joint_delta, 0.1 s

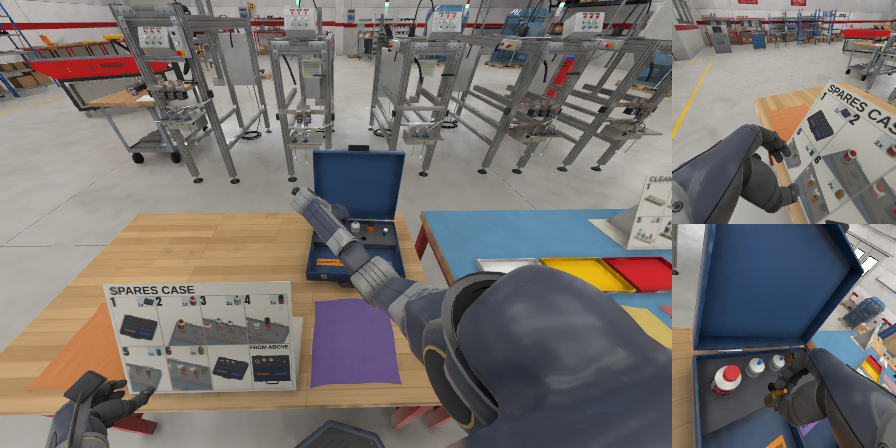R joints 15 53 -26 48 -22 -91 83, 637 -377 124, 5 -10 -99, 15 -98 10, 9, tips 15 35 124, 23 59 125, 6 60 124, -10 43 56, -22 42 51. L joints 12 -16 -15 143 -19 -79 64, 381 216 208, 47 -33 -82, -57 -82 0, 39, tips 15 -20 124, 24 -74 126, 6 -74 125, -10 -40 66, -22 -39 59. Torso joints 636. Base. Head -32 42. Camera 104 -45 704, 63 -39 -67, -53 -85 0

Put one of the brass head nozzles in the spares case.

R525494497501503520486491t501512496i499495498m500493497r500500500l501499501 L500500500500500501500501t500499500i500500500m500500500r500500499l500500500 B500500500
